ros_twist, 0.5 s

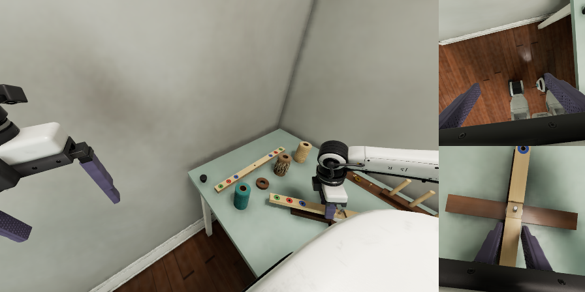R 180 -509 60, -24 -24 -94, -70 71 0, 37. L 398 130 297, 0 0 -100, 0 -100 0, 128. Base. Head -30 39. Camera 144 -43 566, 67 -39 -63, -50 -87 0

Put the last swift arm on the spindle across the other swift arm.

right_twist: {linear: {x: 0.015, y: 0.003, z: 0.050}, angular: {x: 0.00, y: 0.00, z: 0.00}}
right_gripper: {position: 0.046}
left_twist: {linear: {x: 0.000, y: 0.000, z: 0.000}, angular: {x: 0.00, y: 0.00, z: 0.00}}
left_gripper: {position: 0.128}
cmd_vel: {linear: {x: 0.000, y: 0.000}, angular: {z: 0.000}}
head: {pan: 0.00, tilt: 0.00}
